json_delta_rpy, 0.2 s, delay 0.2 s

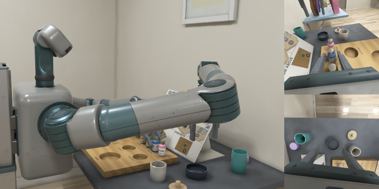R 611 -216 973, 0 0 -100, -99 14 0, 90. L 545 28 867, -1 -83 -56, -100 1 1, 50. Base. Camera -102 -1007 1324, 47 86 -18, 88 -47 3

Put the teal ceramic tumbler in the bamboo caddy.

{"right": {"position": {"x": 11.3, "y": -3.2, "z": -1.1}, "rotation": {"roll": 0.0, "pitch": 0.1, "yaw": 4.6}, "grip": 0.74}, "left": {"position": {"x": 0.0, "y": 0.0, "z": 19.1}}}
